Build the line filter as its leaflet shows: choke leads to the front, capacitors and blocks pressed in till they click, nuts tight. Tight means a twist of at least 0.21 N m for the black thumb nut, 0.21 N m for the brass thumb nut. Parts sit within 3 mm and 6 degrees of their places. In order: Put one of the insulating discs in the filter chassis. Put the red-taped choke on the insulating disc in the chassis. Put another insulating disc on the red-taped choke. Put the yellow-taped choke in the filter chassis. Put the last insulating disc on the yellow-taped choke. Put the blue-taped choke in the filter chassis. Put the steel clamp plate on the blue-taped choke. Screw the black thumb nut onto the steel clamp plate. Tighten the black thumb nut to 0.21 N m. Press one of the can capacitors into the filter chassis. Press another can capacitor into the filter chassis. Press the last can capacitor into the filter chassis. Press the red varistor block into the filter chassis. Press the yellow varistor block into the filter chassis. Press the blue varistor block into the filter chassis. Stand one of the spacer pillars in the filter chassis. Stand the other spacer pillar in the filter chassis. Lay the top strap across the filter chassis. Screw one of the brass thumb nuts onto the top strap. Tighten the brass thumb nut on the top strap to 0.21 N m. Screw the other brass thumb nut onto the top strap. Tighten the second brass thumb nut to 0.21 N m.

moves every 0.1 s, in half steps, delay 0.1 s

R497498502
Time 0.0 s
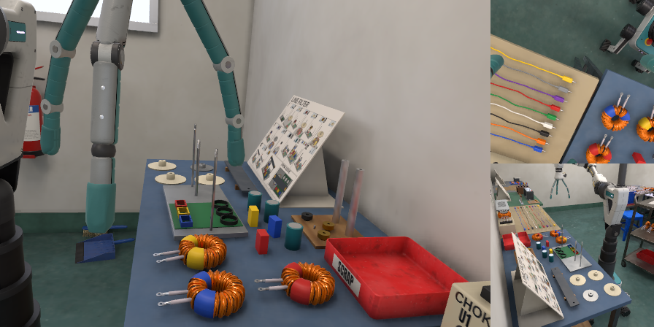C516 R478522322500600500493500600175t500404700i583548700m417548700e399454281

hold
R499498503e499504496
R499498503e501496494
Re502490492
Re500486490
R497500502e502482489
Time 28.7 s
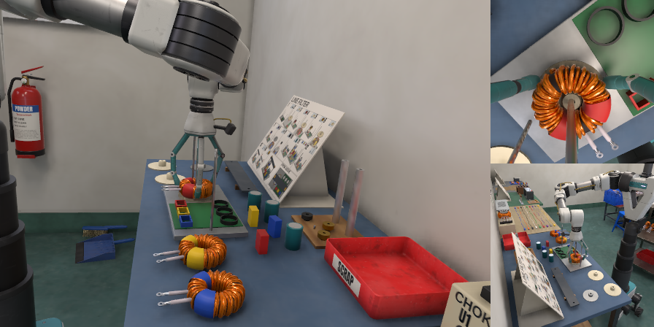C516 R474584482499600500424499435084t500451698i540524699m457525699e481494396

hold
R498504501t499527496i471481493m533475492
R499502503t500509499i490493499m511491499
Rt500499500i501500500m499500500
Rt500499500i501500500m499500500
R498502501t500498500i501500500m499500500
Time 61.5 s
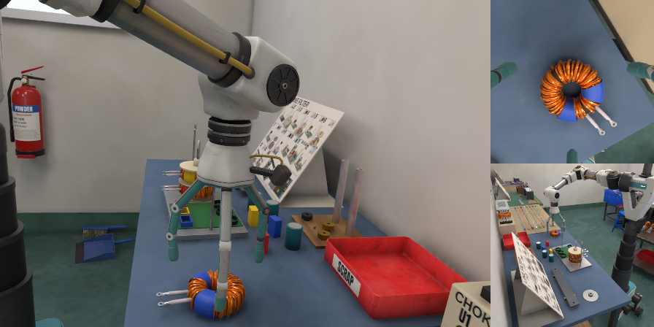C516 R495578376499600501419500442145t500421699i568540700m431540699e431471323

R497498502
hold
R498500501t500503500i498499500m502499500
R498512501t500509500i493496500m507496500
R497526502500498500500t500513500i490494500m510494500
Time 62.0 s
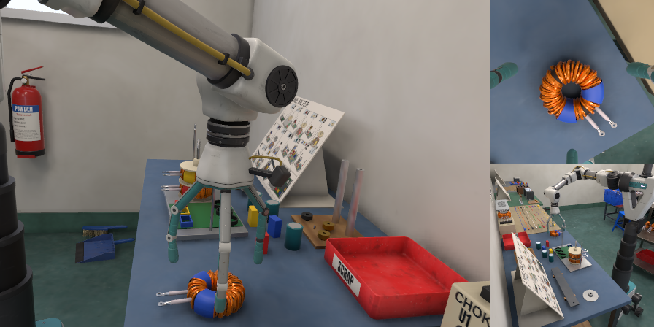C516 R495579376500600501419500442144t500422699i568539700m432539699e431471323

R498538504t500512500i490494500m511494500
R498542504t500512500i490494500m511494500
R498536504t500512500i490494500m511494500
R497528502t500512500i490494500m511494500
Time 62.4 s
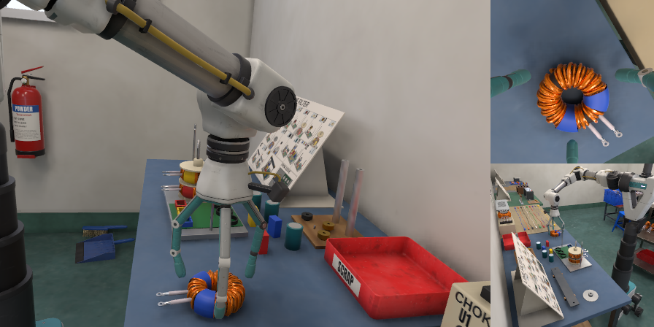C516 R495585377499600501419500441109t500440699i554531700m447531699e434473324

Rt500512500i490494500m510494500
Rt500511500i490494500m510494500
Rt500505500i491495500m500499500
Rt500512498i484491498m516491498
Rt500525495i468482493m533481493
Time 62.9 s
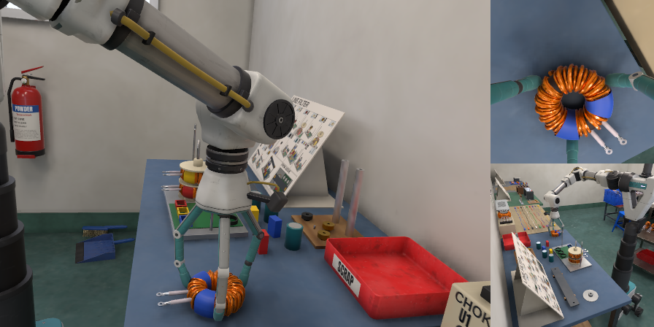C516 R495588377500600501419500441087t500452699i544525700m455526699e435474325

Rt500537492i455474487m548473487
Rt500536492i455474487m547474487
hold
R497496499i454475487
R497490499
R497476499
R496456501
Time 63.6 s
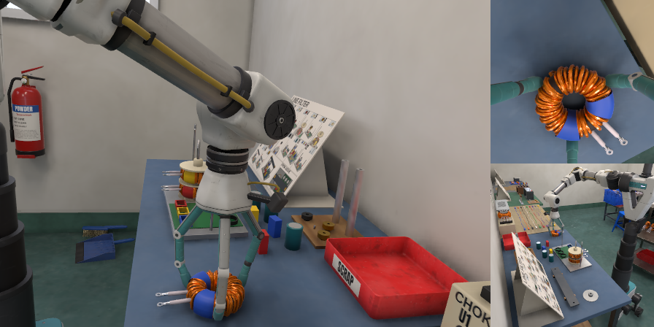C516 R495588377499600501419500441084t500454698i543525699m457525699e435474325

R496428508
R494404516
R491382533
R489374551
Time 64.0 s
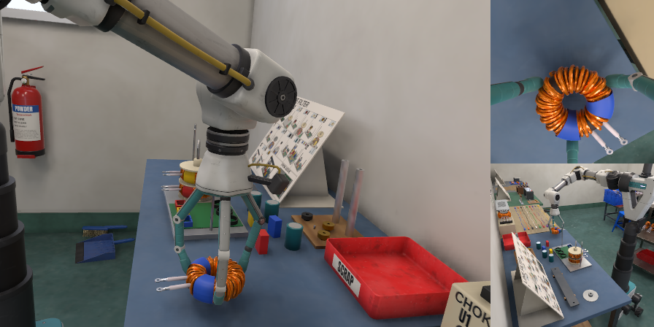C516 R495579377500600501419500441084t500455698i543525699m457525699e432471324

R489376571
R486386585
R481398596
R475408605
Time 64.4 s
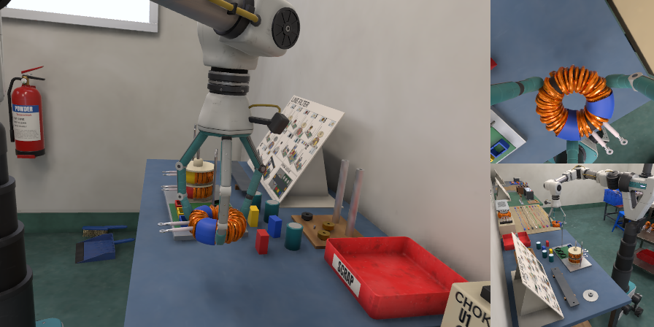C516 R493560387500600501419501441084t500455698i543526699m457525699e432471324

R474412610t500533493m548475486
R474412613e571518546
R472414617e578512556
R468418619e581506563
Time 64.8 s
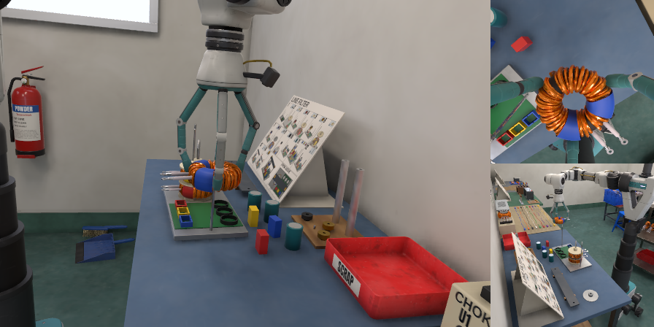C516 R490546405500600501419500441084t500455698i543525699m457526699e442474330

R466430623e584508576
R469440627i453476487e587506586
R472454631e587504598
R473464636500502500500
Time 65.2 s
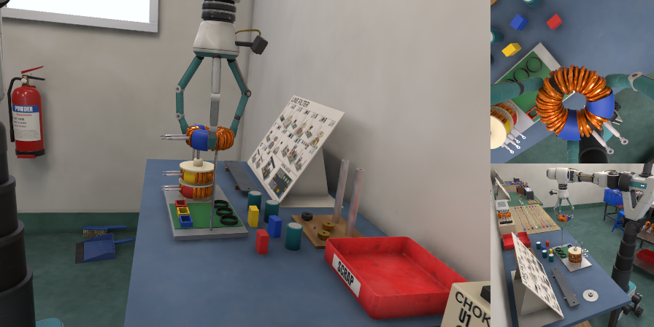C516 R485535425500600501419500441084t500455698i543525699m457526699e457475342

R472476639
R469488641500502500500
R468496639500502500500
R468502637
